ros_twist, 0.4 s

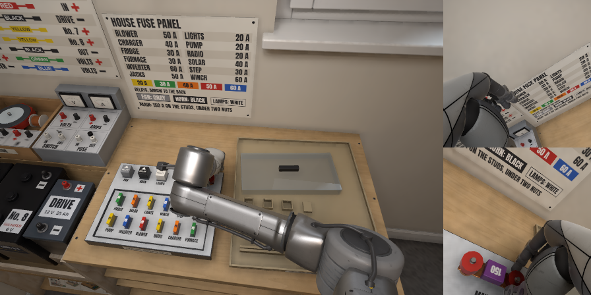R 697 -119 58, 0 1 -100, 96 -29 -1, 9, tips 16 33 134, 18 68 135, 7 49 68, -11 46 60. L 689 71 619, 0 0 -100, -100 0 0, 104, tips 9 10 133, 25 -112 135, 7 -113 135, -11 -113 131. Base. Camera 257 -187 711, 65 4 -76, 2 -100 -3

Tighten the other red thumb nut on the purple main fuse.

right_twist: {linear: {x: 0.001, y: 0.001, z: 0.000}, angular: {x: 0.00, y: 0.00, z: -0.09}}
right_gripper: {position: 0.000}
right_thumb: {thumb_x: 0.000, thumb_y: 0.002, thumb_z: 0.000}
right_index: {index_x: 0.000, index_y: 0.000, index_z: 0.000}
right_middle: {middle_x: 0.000, middle_y: 0.000, middle_z: 0.000}
right_ring: {ring_x: 0.000, ring_y: 0.000, ring_z: 0.000}
left_twist: {linear: {x: 0.000, y: 0.000, z: 0.000}, angular: {x: 0.00, y: 0.00, z: 0.00}}
left_gripper: {position: 0.104}
left_thumb: {thumb_x: 0.000, thumb_y: 0.000, thumb_z: 0.000}
left_index: {index_x: 0.000, index_y: 0.000, index_z: 0.000}
left_middle: {middle_x: 0.000, middle_y: 0.000, middle_z: 0.000}
left_ring: {ring_x: 0.000, ring_y: 0.000, ring_z: 0.000}
cmd_vel: {linear: {x: 0.000, y: 0.000}, angular: {z: 0.000}}
